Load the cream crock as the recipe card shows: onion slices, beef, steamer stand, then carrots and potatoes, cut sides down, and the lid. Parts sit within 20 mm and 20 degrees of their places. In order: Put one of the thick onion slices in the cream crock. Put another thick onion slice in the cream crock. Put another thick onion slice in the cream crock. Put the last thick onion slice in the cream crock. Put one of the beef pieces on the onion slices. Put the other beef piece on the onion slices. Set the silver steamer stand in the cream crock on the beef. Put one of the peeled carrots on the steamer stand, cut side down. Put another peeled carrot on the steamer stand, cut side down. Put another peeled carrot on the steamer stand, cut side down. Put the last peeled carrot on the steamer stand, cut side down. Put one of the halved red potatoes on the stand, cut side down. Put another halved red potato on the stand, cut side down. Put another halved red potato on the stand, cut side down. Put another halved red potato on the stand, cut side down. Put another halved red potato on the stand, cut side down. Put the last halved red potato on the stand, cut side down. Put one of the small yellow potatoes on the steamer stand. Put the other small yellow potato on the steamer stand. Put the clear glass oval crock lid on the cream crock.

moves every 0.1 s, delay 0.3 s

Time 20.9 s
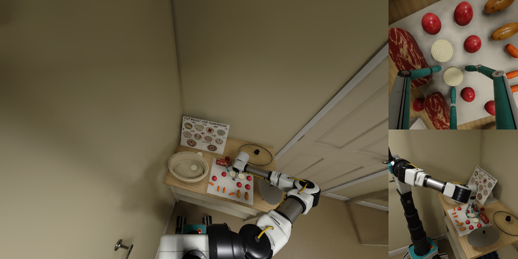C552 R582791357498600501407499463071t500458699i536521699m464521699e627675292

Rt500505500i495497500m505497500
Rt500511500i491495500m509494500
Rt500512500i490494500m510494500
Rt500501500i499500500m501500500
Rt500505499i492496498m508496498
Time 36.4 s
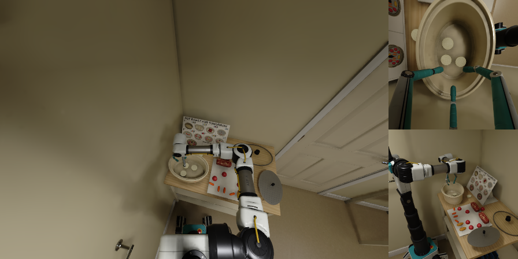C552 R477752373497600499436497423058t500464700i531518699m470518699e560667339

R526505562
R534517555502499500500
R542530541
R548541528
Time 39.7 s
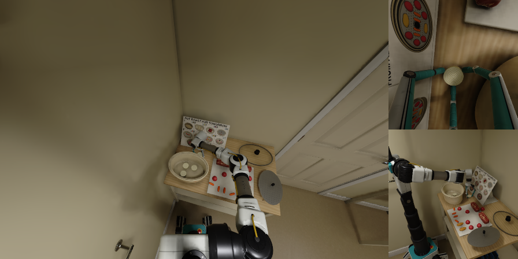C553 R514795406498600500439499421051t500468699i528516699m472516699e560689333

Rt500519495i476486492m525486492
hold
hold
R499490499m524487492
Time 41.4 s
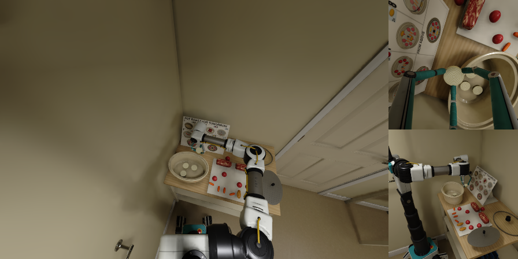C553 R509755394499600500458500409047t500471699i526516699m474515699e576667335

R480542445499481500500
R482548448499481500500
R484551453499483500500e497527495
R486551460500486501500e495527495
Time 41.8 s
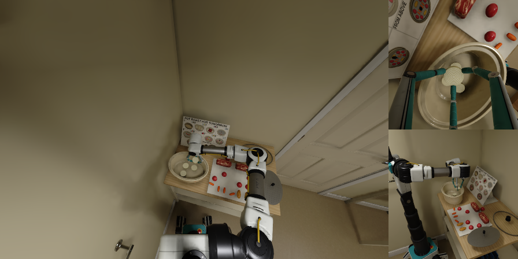C552 R501762376499600500478500402047t500471699i526516699m474515699e579670333

R489548471500491501500
R491543480
R494534489
R497525495i475487492m524488492
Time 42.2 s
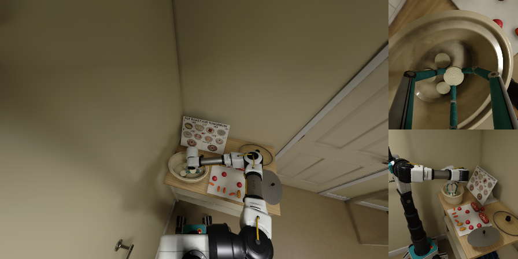C552 R496779361499600499497499400047t500471699i526516699m474515699e578679332

R498514498
hold
hold
hold
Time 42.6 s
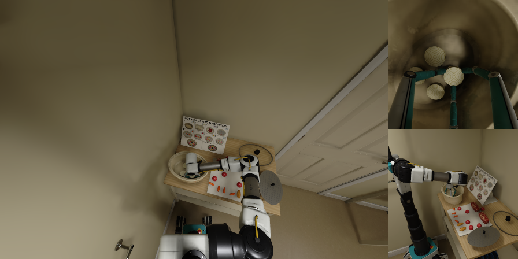C552 R494791358498600499499499400047t500472698i526516699m474516699e575687330

R499499499
hold
R499500499t500508498i487493497m513494497
Rt500499500i500500501m500500501
Ri501500500m499500500
R499499498t500499500i501501500m499501500
R499494498t500498500i501501499m499501499
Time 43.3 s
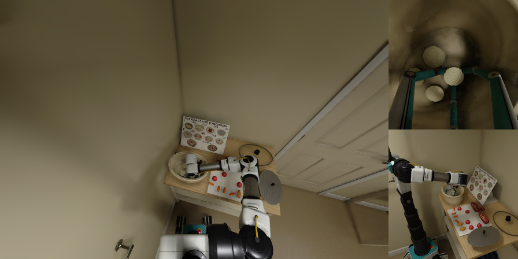C552 R494792358498600499499499400049t500471699i527517700m473516700e575687330

R499486498t500497500i502501500m498501500
R500473499i502501500m498501500
R500459499t500497500
R505448499500501499500t500498501i501500500m499500500
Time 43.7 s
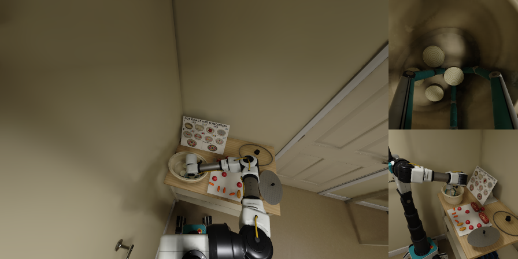C552 R494792357498600499499499400053t500469699i529518699m472517699e575687330

R513440501500502499500t500498501m499500500
R525441502500503499500
R537445503500504500500e539463491
R549453504500505500500e546468484
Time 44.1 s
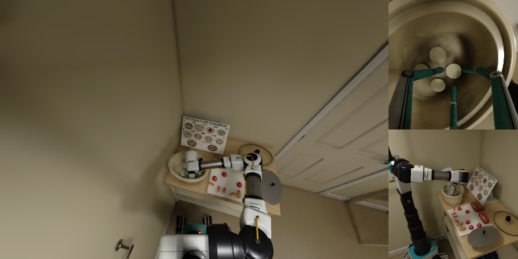C552 R496776358499600499498499400058t500465699i530518700m470518699e580679331

R558462505499505500500e552471477
R563471505499505499500e552479472
R566479505499505499500
R567486505500505499500
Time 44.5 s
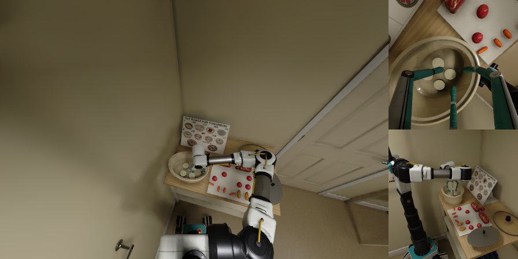C552 R511760359498600500493500400058t500464700i531518700m469518699e594668327

R568492506500505500500
R568497506500505500500
R569501507500505499500
R569505508500505499500e534497462
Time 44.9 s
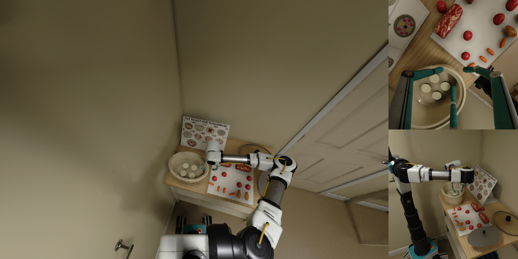C552 R533754361498600500488499401058t500464700i531518700m469518699e610664315

R568509508500505499500e530497464
R568511508500505499500e527498465
R567514507500505499500e523499468
R566516507500505500500
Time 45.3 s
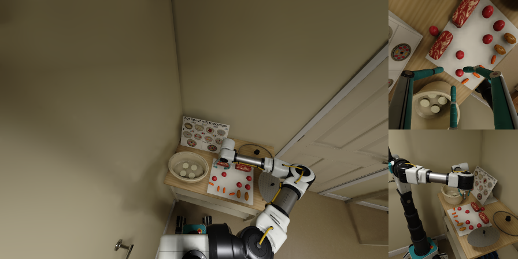C552 R553755364498600500483499402058t500464700i531518700m469518699e619663306

R565519506500504500500
R563524505500505500500
R561528506500505499500
R556531506501504499500
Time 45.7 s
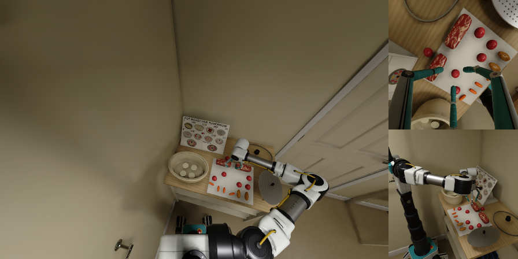C552 R578761366498600499476499403058t500464700i531518700m469518699e628663293

R549533506501503499500
R538531504
R523527502
R511519500
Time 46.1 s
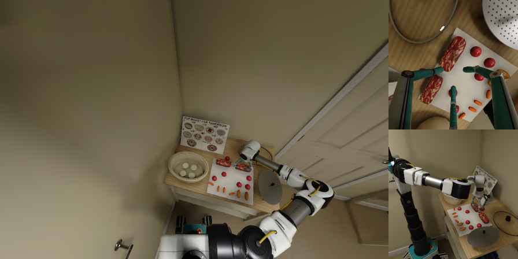C552 R596770368498600499472499404058t500464700i531518700m469518699e630665289

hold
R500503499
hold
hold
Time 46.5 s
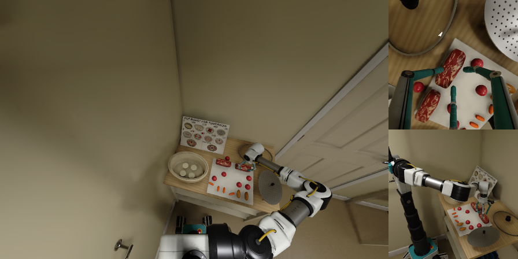C552 R604779369498600499471499404058t500464700i531518700m469518699e630668288

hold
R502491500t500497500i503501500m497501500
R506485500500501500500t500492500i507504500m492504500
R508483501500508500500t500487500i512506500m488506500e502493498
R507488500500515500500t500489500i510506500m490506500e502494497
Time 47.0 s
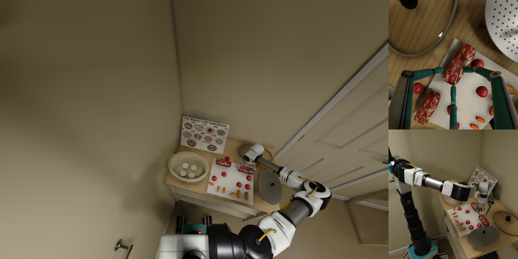C552 R604779369499600500471499404058t500464700i531518700m469518699e630668288

R506493500500521500500i506503500e501496499
R505496499500523500500
R504497499500524500500
R504498499500525500500
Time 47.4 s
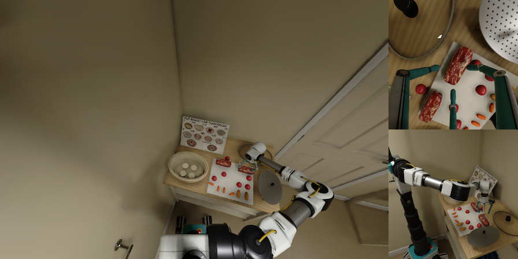C552 R607775370499600500462499408086t500450700i543525700m457525699e631666287

R503499499500525500500
R504500499500525500500
R503500499500525500500
R504501499500525500500
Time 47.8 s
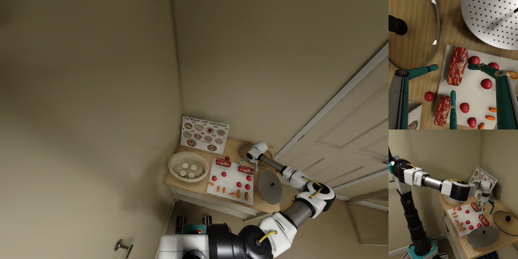C552 R609775369498600500441499419088t500450700i544525700m456525699e631666286

R503501499500524500500
R502502499500524499500
R501502499500524499500
R501504499500524500500
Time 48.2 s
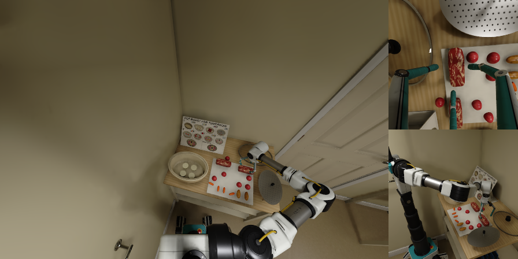C552 R610775368498600501420499440088t500450700i544525700m456525699e631667286

R502507499501520500500e499501502
R502510499501514500500
hold
R500504499500503500500
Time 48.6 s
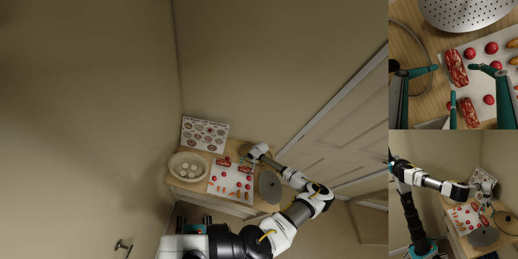C552 R612777368499600501405499467088t500450700i544525700m456525699e631668286

hold
hold
hold
R498504499
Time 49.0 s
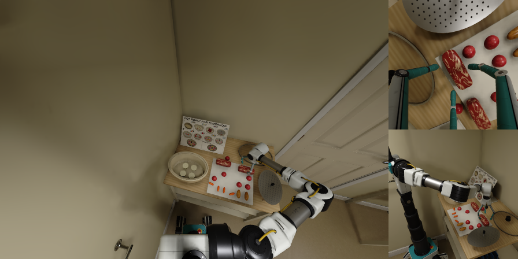C552 R612779367499600501403499476088t500450700i544525700m456525699e631668286

R498510499
R498516499
R498518500500501500500
R498517499
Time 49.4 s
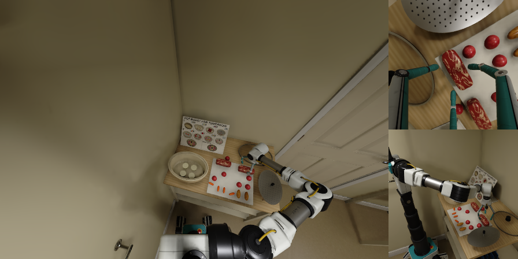C552 R612780367499600501403499476088t500450700i544525700m456525699e631668287

R498513499
R498507499
hold
hold
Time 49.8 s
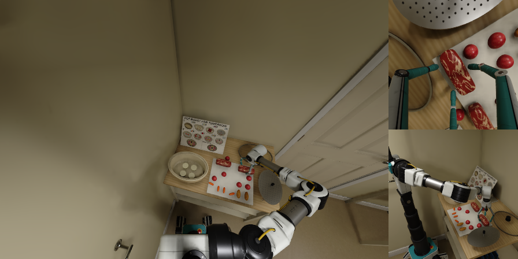C552 R612787367499600501403499477088t500450700i544525700m456525699e629671289

hold
Rt500503500i497499500m502499500
Rt500508500i493496500m507496500
Rt500512500i490494500m510494500
Rt500512500i490494500m510494500
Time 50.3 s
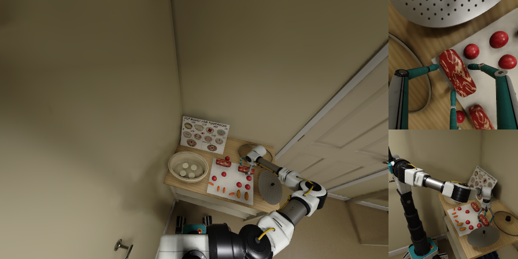C552 R612788368499600501403499477087t500450700i543525700m457525699e629671289

Rt500512500i501501500m510494500
Rt500499500m510494500
Rt500509497i483490496m511494497
Rt500520494i468481492m523487492
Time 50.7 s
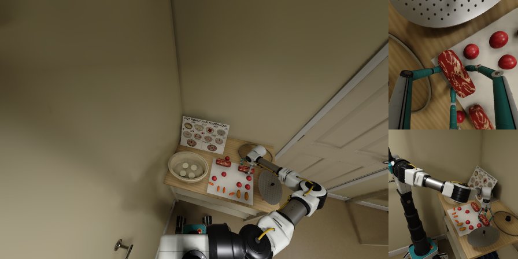C552 R612788368499600501403499477065t500463700i537522700m468518700e629671289

Rt500530491i457475486m534482486
Rm532487488
Rt500521494i459470485m526496492
Rt500516496i461469486m524503494
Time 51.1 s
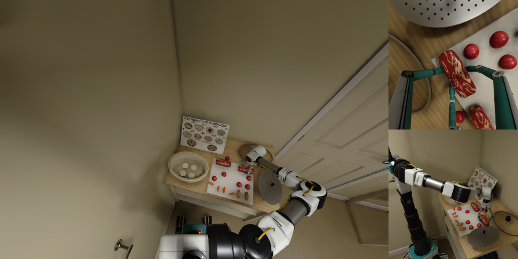C552 R612788367499600501403499477052t500470698i535523699m476509697e629671289

Ri463469486m525504494
Rt500515496m525505493
hold
R499494499m525505493
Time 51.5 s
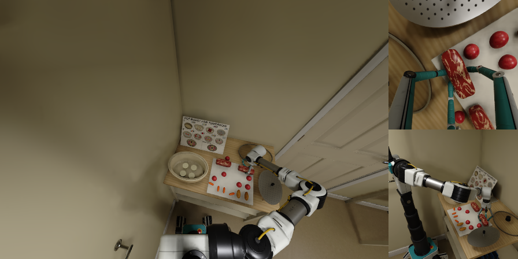C552 R612788367499600501403499477043t500477696i535524699m481503695e629671289

R499487498
R496476498m525505493
R491465498
R480455498t500513496i456474485m523505493
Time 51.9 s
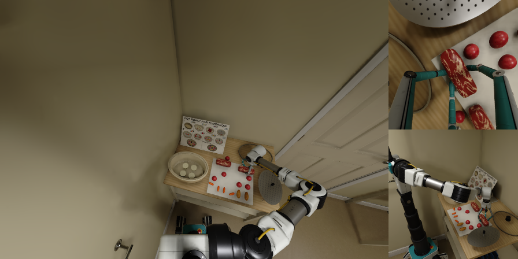C552 R612788367499600501403499477043t500477696i539521700m484506696e629671289

R467450498499499500500
R453451496e499486505
R442456496t501511497i455475485m522505494e495488512
R435463495499498500500e492490517
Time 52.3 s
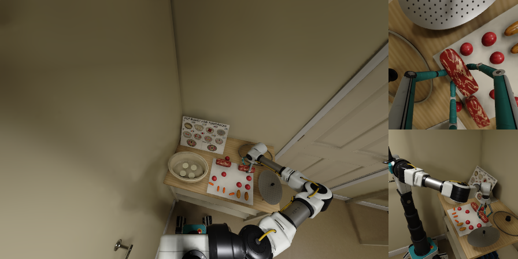C552 R607775367499600502403499477043t500478696i541520700m485508696e631667286

R432468495e489494521
R430473494498498500500t501510498i455475485m522507494e485496526
R429477494e482497529
R428482493498498501500e479499531
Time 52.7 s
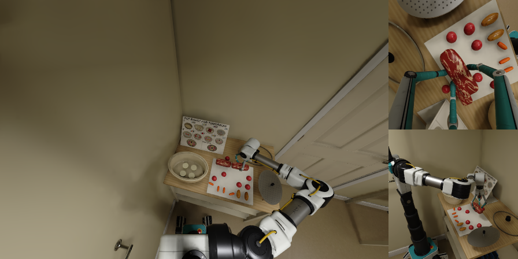C552 R587762366499600501403499475044t500478696i540521700m485508696e629664291

R428485493t501509498e476499533
R427487494498498501500
R426490495t501509498i454475484m521506494
R425492495t501509497i454476484
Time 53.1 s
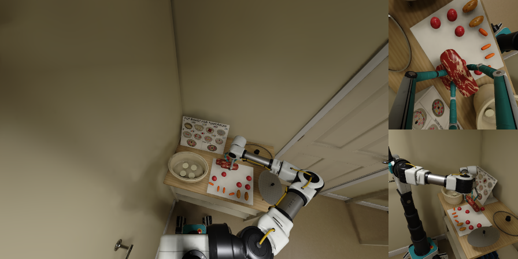C552 R564756365499600499404498474044t500478696i540521700m484508696e622663301

R425494494499499501500t502509497
R425497494499498501500t502508498e457506536
R425499494498498501500t502508498e454505535
R425502494t502508498e451507533
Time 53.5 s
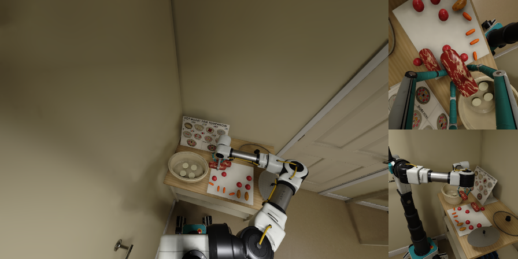C552 R540753363499600498404498472044t500479696i539523700m484509696e611664314

R426505494499499501500t502508498e448507531
R427510494499498501500t502508498
R427514495t502508498
R432522495t502508498
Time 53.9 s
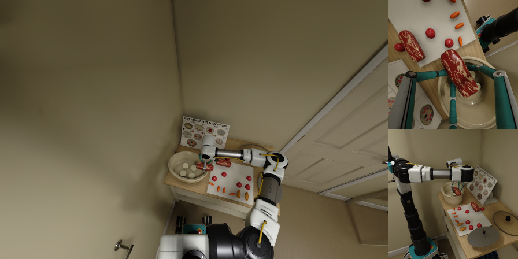C553 R519755362498600496404497471044t500478696i539523700m484508696e599666324

R441529495500499501500t502508498
R457539496t502508499
R475548497t502508499
R489551498t502508498m521506495e483528498
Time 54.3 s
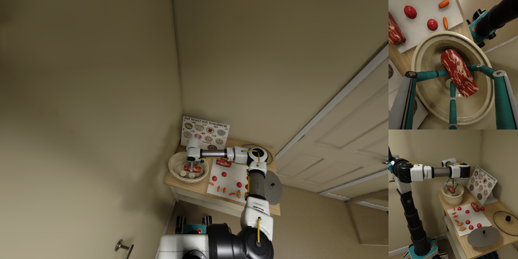C553 R494762361498600495405496469044t500478696i539523700m484508696e576672334

R497548499t502508498e490525496
R499540499t502508497e493520496
R500530498t502508498i455475484m522506494
R500518498t502507498
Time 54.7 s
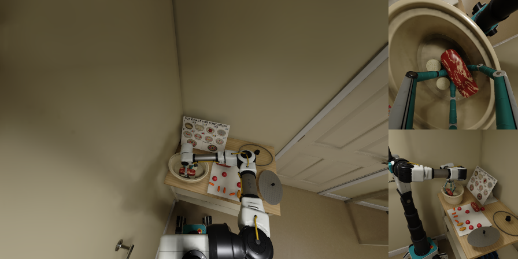C553 R488778360498600495405496469044t500479697i539523700m483509697e569681334

R499508499t502507498
Rt502507498
R499500499t502507498
Rt502507498
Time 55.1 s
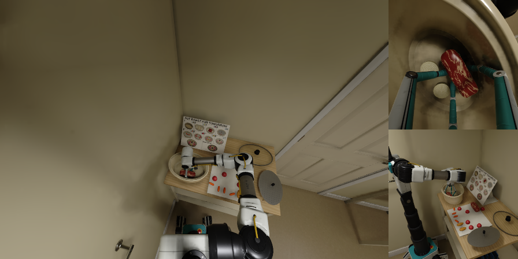C553 R488787360497600495405496469044t500479696i538524700m483509697e567685333

Rt502507498
Rt501505499i465480490m513498496
R499500499t500502500i488493498m506502499
R499501499t500499500i501500500m500501500
R499500498t500499500i502500500m500502500
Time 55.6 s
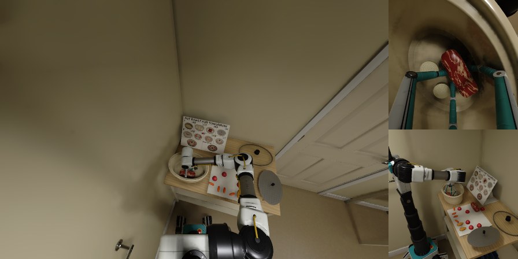C552 R488787361497600495405496469044t500479696i538524700m483508697e567686333

R499499498t500498500m499503500
R500498497t500498500i500499500m498503500
R500496498t500491501i503501500m493506501
R499489498t500479503i509503500m481514502
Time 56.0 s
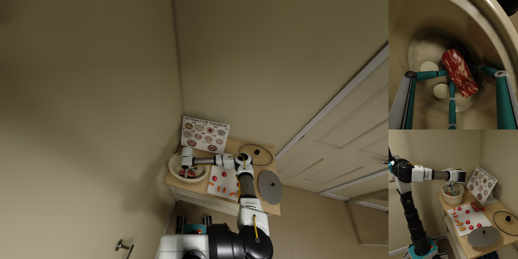C552 R487787361497600495405496469049t500477696i542527700m481508697e567686333

R499479499t500478503i511504500m476517502
R503464500500498500500t500488501i512505499m487509501
R509452501500495500500t500498500i511505499m498501500
R522445502501489500500t500501500i510504498
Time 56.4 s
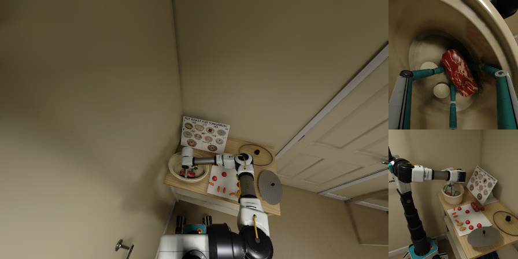C553 R488784360497600495405496469081t500456699i546527700m462522699e568684333

R533445504501484500500i507503499e534464498
R546451508501481500500i498499500e542464493
R554459511501479500500i493497501
R560469513501479500500i492496500
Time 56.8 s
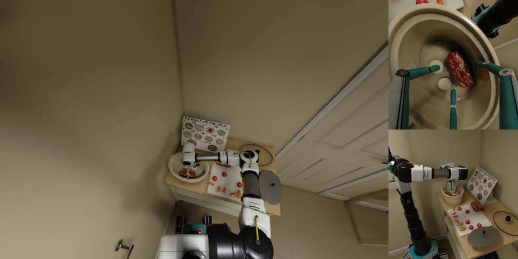C553 R492770361497600496408496462092t500454699i557532699m460523699e573678334

R564477514501479500500i493497500
R566485515501479500500i495498500
R567491515501479500500i496498500e545489474
R567500514501478500500i496498500e542491473
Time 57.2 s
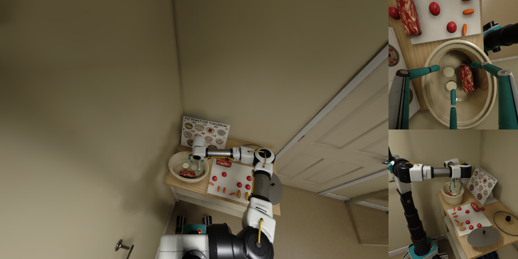C552 R510758366497600497419496441087t500454699i550528699m460523699e587667330

R567507514502478500500i496497500
R566513514502478500500i496497500
R565519514502479499500i497498500
R561527513502479499500
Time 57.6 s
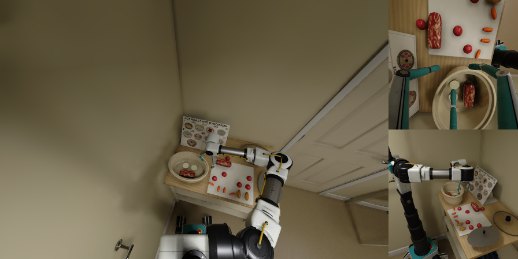C552 R535756372497600497438496421082t500454699i544525699m460523699e605663320

R555535512502480499500
R543541509502483499500
R531544506501487499500e504515493
R517538503501492499500
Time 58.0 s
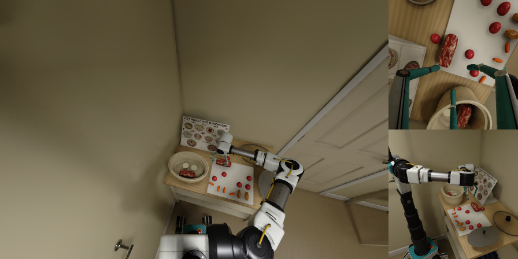C552 R553762377498600499457498410080t500454699i541524699m460523699e612664314

R508529501
R502517500
hold
hold
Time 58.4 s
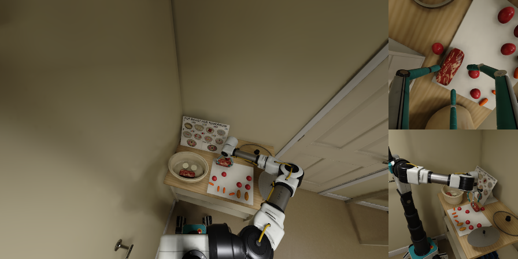C552 R563776380499600499470499405080t500454699i541523699m460523699e614670311

R498499499
hold
hold
R499504499t500496500i503502500m496502500
R499510499
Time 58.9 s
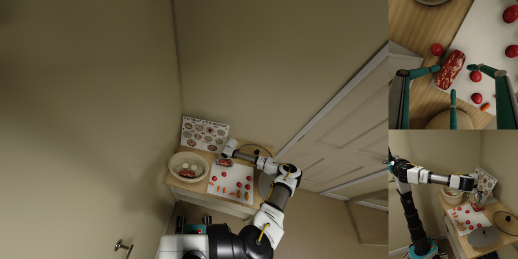C552 R563780380499600500470499404080t500454699i541523699m460523699e613672311

R499517499
R499520499
R499518499
R499514499
R499507499
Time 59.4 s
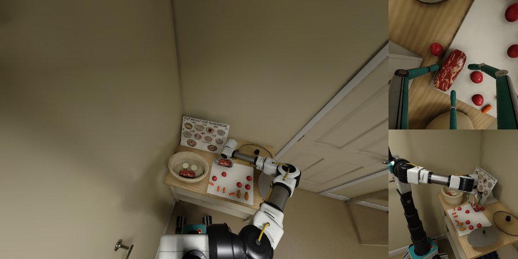C552 R563784380499600500470499404088t500450699i544525699m456525699e612674311

hold
hold
hold
Rt500503500i497499500m503499500
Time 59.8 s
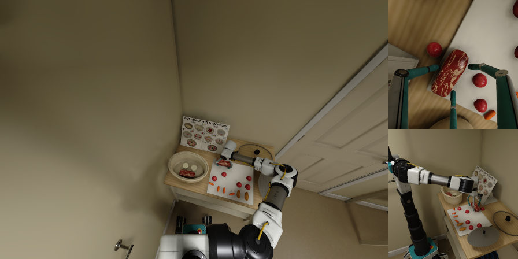C552 R563788380499600499470499405088t500450699i544525699m456525699e611676312

R499499499t500508500i493496500m507496500
Rt500512500i490494500m510494500
Rt500512500i490494500m510494500
Rt500498500i490494500m510494500
Rt500506499i493495499m506496499
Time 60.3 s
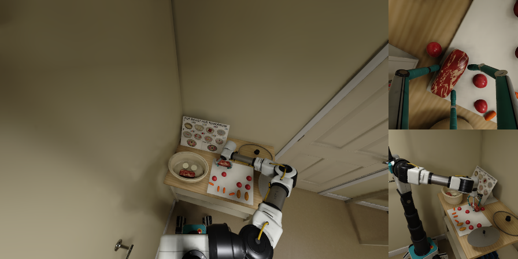C552 R563788380499600500470499404080t500454699i540524699m459524699e611676312

Rt500520496i481487495m518488496
Rt500534492i470480490m527483491
Rt500534491i469476488m528480490
Rt500533491i473474489m520480492
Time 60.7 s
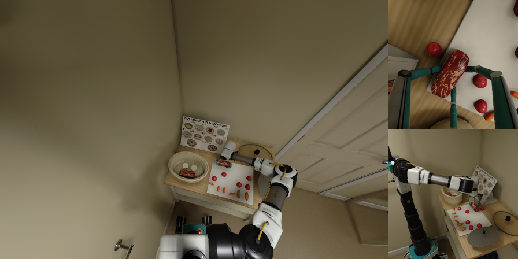C552 R563789380499600500470499404064t500457700i532519700m470518699e611676312

Rt500531492i479472490m514480493
Rt500530493i487474493m510478494
Rt500530492i488473492m509478494
Ri489473492m509478494
